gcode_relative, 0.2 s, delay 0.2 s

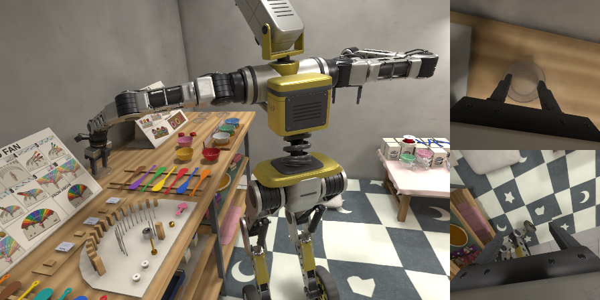R 266 -420 166, 0 0 -100, -60 -80 0, 95. L 322 741 27, 16 25 -95, 85 -52 0, 53. Base. Camera -824 395 552, 89 -17 -43, -23 -97 -9

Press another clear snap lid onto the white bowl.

T2 G91 G1 X-0.2 Y-0.2 Z8.2 A0.0 B0.0 C0.0 S43.5
